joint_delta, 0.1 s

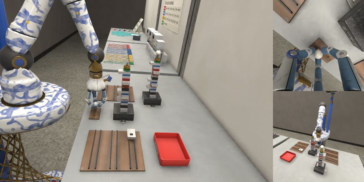R joints -34 22 -18 139 19 22 72, 347 93 42, 0 0 -100, 30 -95 0, 18, tips 0 -17 145, 14 8 145, -16 8 145. Torso joints 581. Base. Camera 441 -706 513, 12 89 -43, 99 -8 10

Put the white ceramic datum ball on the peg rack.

R506507506500506493494488t500500500i500500500 B500500500
